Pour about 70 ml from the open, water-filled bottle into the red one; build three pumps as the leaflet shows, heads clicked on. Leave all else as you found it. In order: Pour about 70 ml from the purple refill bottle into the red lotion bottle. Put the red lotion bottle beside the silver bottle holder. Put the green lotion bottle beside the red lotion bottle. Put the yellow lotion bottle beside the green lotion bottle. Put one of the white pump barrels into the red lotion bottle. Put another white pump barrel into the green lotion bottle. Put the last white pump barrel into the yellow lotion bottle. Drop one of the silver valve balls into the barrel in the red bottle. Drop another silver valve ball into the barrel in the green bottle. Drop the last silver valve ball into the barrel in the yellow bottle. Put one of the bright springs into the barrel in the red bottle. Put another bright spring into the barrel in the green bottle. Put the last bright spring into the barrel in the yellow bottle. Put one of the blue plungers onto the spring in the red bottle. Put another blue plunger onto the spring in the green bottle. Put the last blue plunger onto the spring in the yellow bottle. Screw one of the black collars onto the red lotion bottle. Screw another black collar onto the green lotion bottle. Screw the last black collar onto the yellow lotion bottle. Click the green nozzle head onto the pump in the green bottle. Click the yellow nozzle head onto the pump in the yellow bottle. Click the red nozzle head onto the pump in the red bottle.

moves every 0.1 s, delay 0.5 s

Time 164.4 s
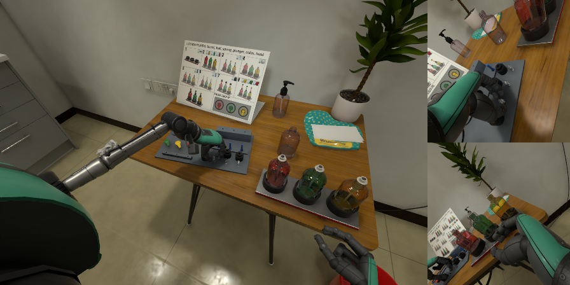C545 R558621290450514585586500551015t515532624i523561625m506562625r490540566l478539560e579586161 L492631362501600501409501459018t515470625i523437625m507436625r490460566l479461559e410581294 E527539

Li500505500m500505500
Lt500501500i500505500m500505500
Lt500498499i500501499m500501499
Lt500494498i499500499r500500498l500500498
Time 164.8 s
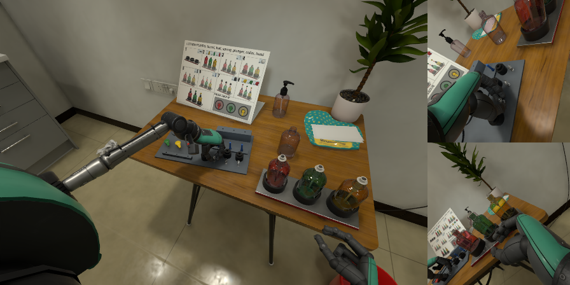C545 R558621290450514585586500551015t515532624i523561625m506562625r490540566l478539560e579586161 L492631362501600501409501459008t515464624i524441625m507441625r490460566l479461559e410581294 E527539

Lr500500497
Li500502500m499501500r500500497l500500497
Li500503499m499503499r500500497
L501497500r500499498l500499498
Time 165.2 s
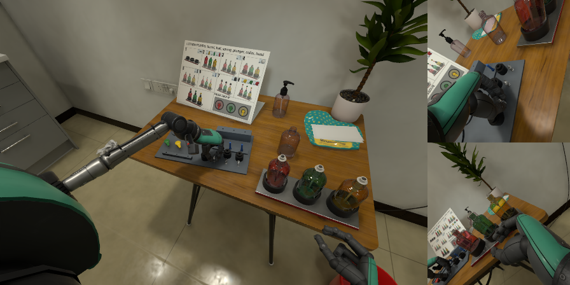C545 R558621290450514585586500551015t515532624i523561625m506562625r490540566l478539560e579586161 L492631362501600501409501459002t515464625i524447626m507447626r490460566l479461559e410581294 E527539

L503487498500501500500r500499498
L507476496500502499500
L517470490501505496500t501496499m501500500
L526470484502509494500
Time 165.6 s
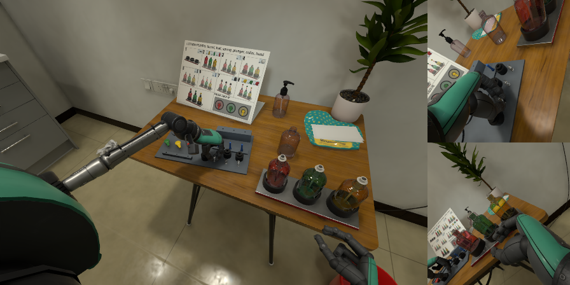C545 R558621290450514585586500551015t515532624i523561625m506562625r490540566l478539560e579586161 L492631362501600501409501459001t515461624i524445626m506445625r490460563l479461557e410581294 E527539

L533469480503512492500
L537469478503513492500
L539469477502513491500
L539469476501513491500
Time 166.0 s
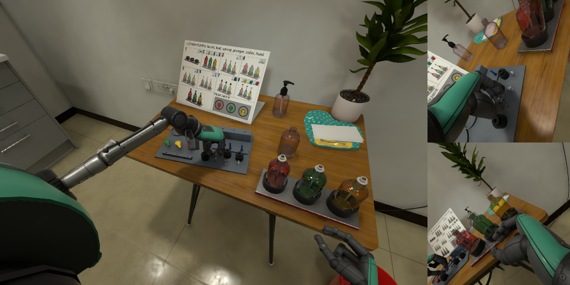C545 R558621290450514585586500551015t515532624i523561625m506562625r490540566l478539560e579586161 L494624361502600501408502461000t515461624i524445625m506447624r490459561l478460555e410580295 E527539

L539468477501513491500
L538468478501512491500
L537470478500512491500
L535473479500512491500
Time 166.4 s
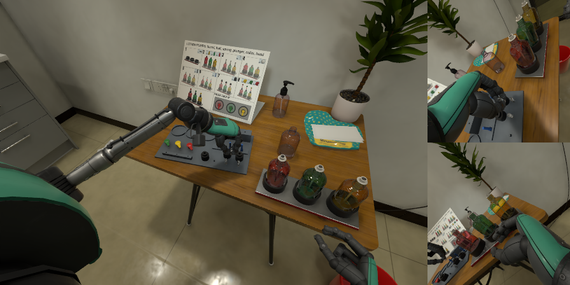C545 R558621290450514585586500551015t515532624i523561625m506562625r490540566l478539560e579586161 L509612353513599504404514477000t515460624i524445625m507447625r490459561l478460555e412580297 E527539

L530479483500510492500
L524487486500507494500
L516497490499505496500
L510504494
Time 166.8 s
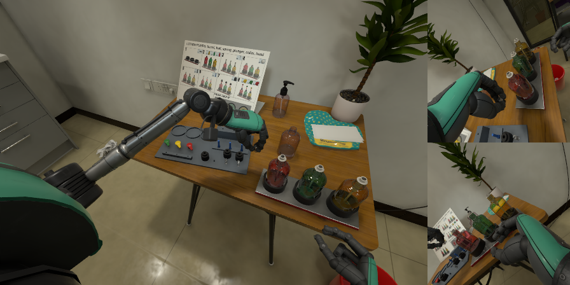C545 R558621290450514585586500551015t515532624i523561625m506562625r490540566l478539560e579586161 L525598343526597502404526495000t515460624i524445625m507447625r490459561l478460555e420582300 E527539

L505505498500501499500
hold
hold
hold
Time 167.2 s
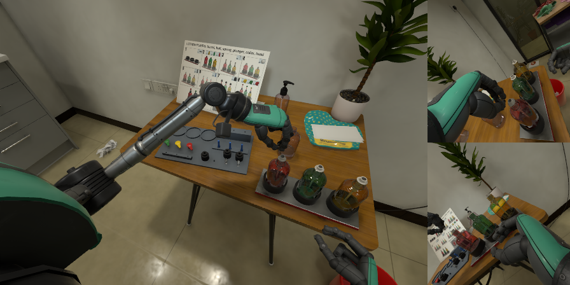C545 R558621290450514585586500551015t515532624i523561625m506562625r490540566l478539560e579586161 L537591336535594498407535508000t515460624i524445625m507447625r490459561l478460555e429584303 E527539

L500504499
L500508498499500499500
L500508498
L499506499
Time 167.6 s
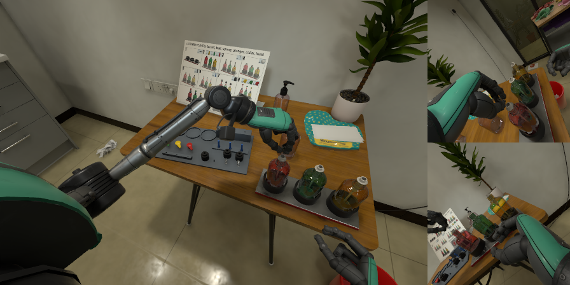C545 R558621290450514585586500551015t515532624i523561625m506562625r490540566l478539560e579586161 L539592335536593497407536509000t515460624i524445625m507447625r490459561l478460555e431585303 E527539

L499503500
L498502500
L497502500
L498502500500500501500
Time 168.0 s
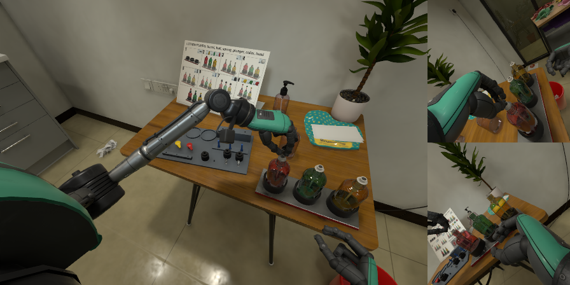C545 R558621290450514585586500551015t515532624i523561625m506562625r490540566l478539560e579586161 L539594335537593497408537509000t515460624i524445625m507447625r490459561l478460555e431585302 E527539

L500502501501500506500
L503501500501500511500
L505501500501500513500
L505502500501500513500
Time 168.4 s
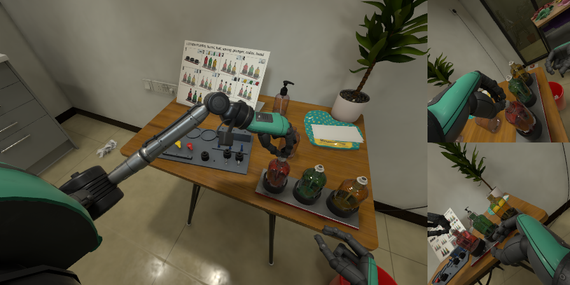C545 R558621290450514585586500551015t515532624i523561625m506562625r490540566l478539560e579586161 L538596334537593497408537509000t515460624i524445625m507447625r490459561l478460555e430586301 E527539

L505502499501500513500
L504499500502500512500t502498500i499504499
hold
L501499500501500503500
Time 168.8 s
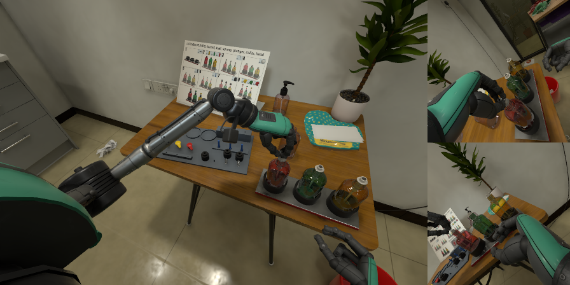C545 R558621290450514585586500551015t515532624i523561625m506562625r490540566l478539560e579586161 L538596335530595498405530509000t515460624i524445625m507447624r490459561l478460555e432584303 E527539

hold
hold
hold
hold
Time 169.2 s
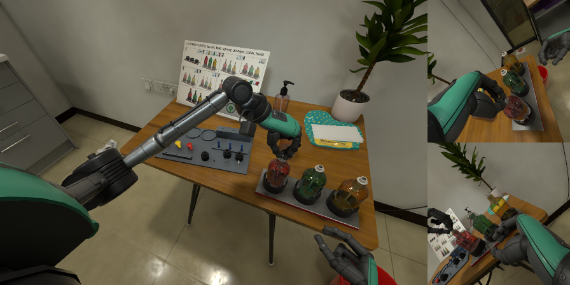C545 R558621290450514585586500551015t515532624i523561625m506562625r490540566l478539560e579586161 L540597334511599499401511509000t516461624i524445625m507447624r490459561l478460555e438580308 E527539

hold
hold
Lt500498499i499502499
Lt500499500i500501500
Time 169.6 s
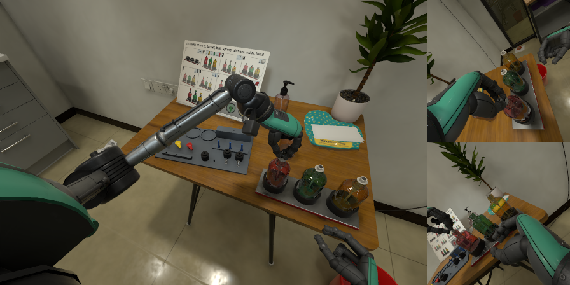C545 R558621290450514585586500551015t515532624i523561625m506562625r490540566l478539560e579586161 L540597334510600500401510509000t516461624i524445625m507447624r490459561l478460555e439580309 E527539

Lt500501500i500499500m500499500
Lt500502500i500499500m500498500
Lt500503500i500498500m500497500
Lt500503500i500497500m500496500
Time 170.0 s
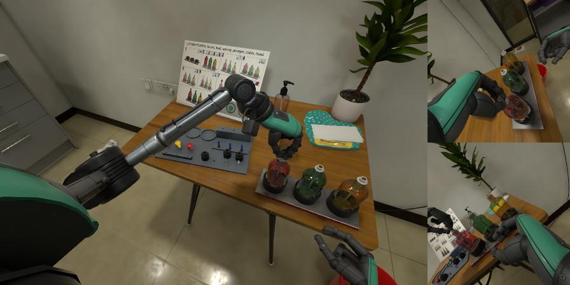C545 R558621290450514585586500551015t515532624i523561625m506562625r490540566l478539560e579586161 L540597334510600500401510509000t516461624i524445625m507447624r490459561l478460555e439580309 E527539

Lt500507500i500493499m500491500r500500501l500500501
Li500493499m500490501r500500502l500501502
Li499495499l501501503
Lt499502500i499499500m500498501r500500502
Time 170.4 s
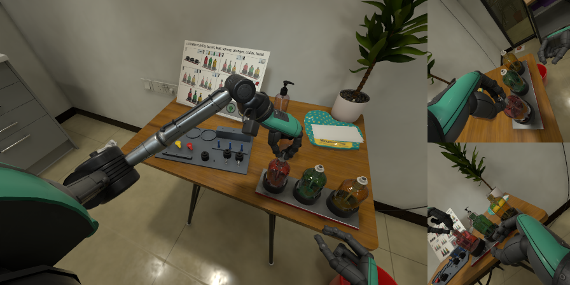C545 R558621290450514585586500551015t515532624i523561625m506562625r490540566l478539560e579586161 L540597334510600500401510509002t516462624i525443626m507446624r490459561l478460555e439580309 E527539

L498497500m500501500r500500502l500500502
L495490503r500500502
L490486507m500501500l500500501
L483491512500501501500r500501501
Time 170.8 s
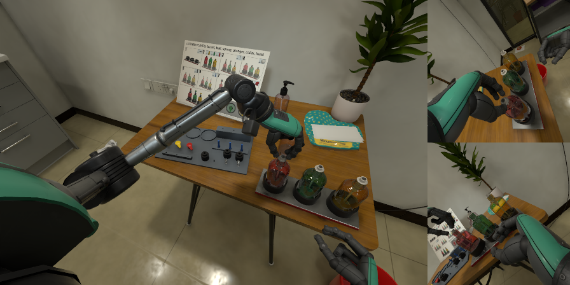C545 R558621290450514585586500551015t515532624i523561625m506562625r490540566l478539560e579586161 L540597334510600500401510509017t516469624i525436625m507436625r490459563l478460557e439580309 E527539

L476502516
L469516521500500502500r500500501
L464526524500500503500
L462532525500500503500
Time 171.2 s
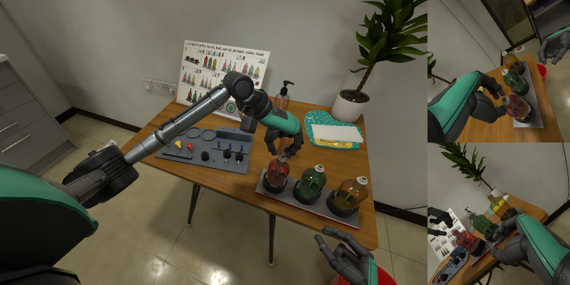C545 R558621290450514585586500551015t515532624i523561625m506562625r490540566l478539560e579586161 L538594335510600500401510509018t515470624i524436625m507436625r490459565l478461559e439579310 E527539

L463534524500500503500
L464535524500500503500
L465533523500500503500
L469530521500500502500
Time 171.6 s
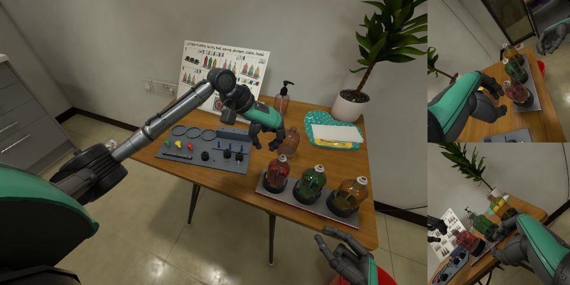C545 R558621290450514585586500551015t515532624i523561625m506562625r490540566l478539560e579586161 L528597343507600500401507510018t515470624i524436625m507437625r490460566l479461559e433578309 E527539

L475527517501500502500
L484523511
L492518505
L497510501
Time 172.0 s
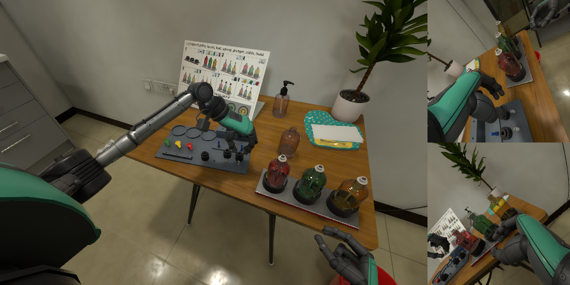C545 R558621290450514585586500551015t515532624i523561625m506562625r490540566l478539560e579586161 L514610352504600500401504510018t515470624i524436625m507437625r490460566l479461559e425578306 E527539

hold
hold
hold
hold
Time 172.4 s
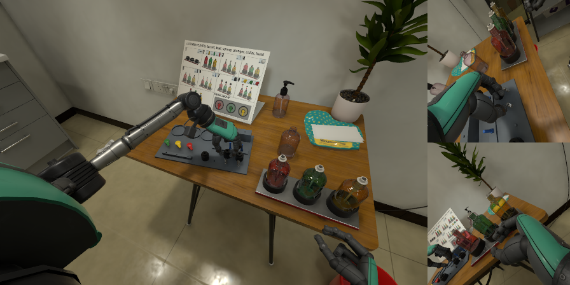C545 R558621290450514585586500551015t515532624i523561625m506562625r490540566l478539560e579586161 L504621359501600500401501510018t515470624i524436625m507437625r490460566l479461559e422579304 E527539

hold
L501499501
hold
L500499500
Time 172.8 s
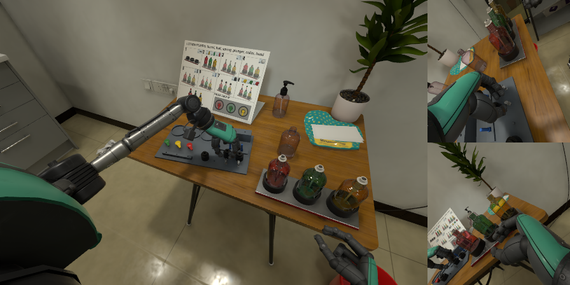C545 R558621290450514585586500551015t515532624i523561625m506562625r490540566l478539560e579586161 L503624359501600500401501510018t515470624i524436625m507437625r490460566l479461559e422579304 E527539

hold
hold
L500508499500500501500
L501516499
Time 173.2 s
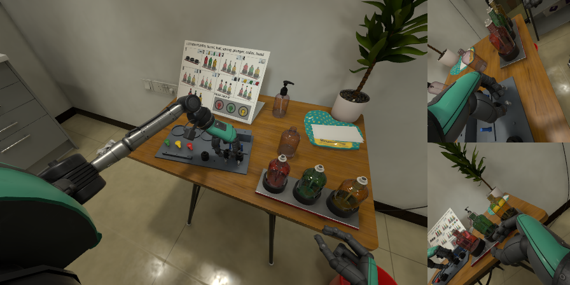C545 R558621290450514585586500551015t515532624i523561625m506562625r490540566l478539560e579586161 L503624359501600500401501510018t515470624i524436625m507437625r490460566l479461559e422579304 E527539

L501518499
L500513500
L499507500
hold
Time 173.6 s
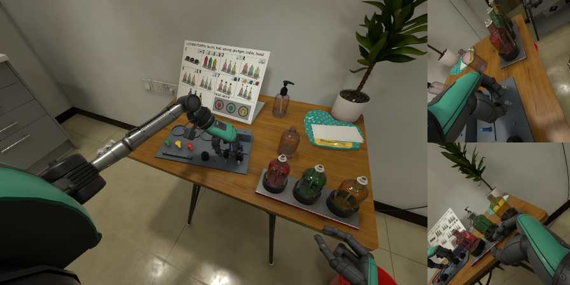C545 R558621290450514585586500551015t515532624i523561625m506562625r490540566l478539560e579586161 L503624359501600500401501510018t515470624i524436625m507437625r490460566l479461559e422579304 E527539

L500500499
Lt500497500i500501500m500502500
L500500500t500495500i500503500m500505500
Li500503500
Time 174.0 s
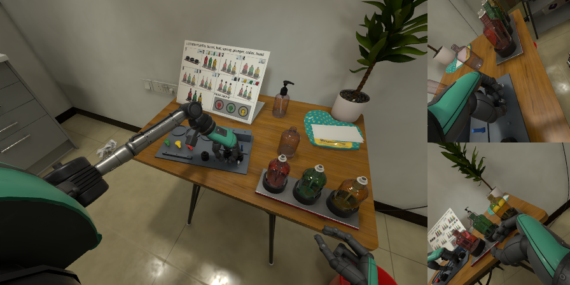C545 R558621290450514585586500551015t515532624i523561625m506562625r490540566l478539560e579586161 L503630359500600500401500510018t515470624i524436625m507437625r490460566l479461559e423581303 E527539

Lt500496500i500504500m500505500
Lt500496500i500504500m500505500
Lt500496500i500504500m500505500
Lt500496500i500504500m500505500
